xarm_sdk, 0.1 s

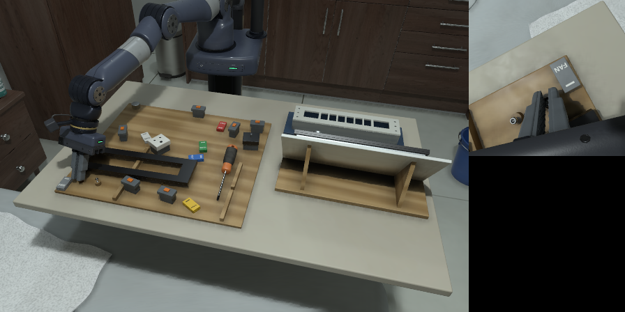R 826 -232 33, 45 -14 -88, -29 -96 0, 8. Base. Camera 1493 271 715, -76 -10 -64, -14 99 0
arm.set_servo_cartesian([826.3, -232.1, 33.4, 180.0, -28.1, -17.0])
arm.set_gripper_position(60)
base.move(0.0, 0.0, 0.0)

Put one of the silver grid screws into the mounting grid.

arm.set_servo_cartesian([826.2, -232.0, 50.1, 180.0, -28.1, -16.5])
arm.set_gripper_position(0)
base.move(0.0, -0.1, 0.0)
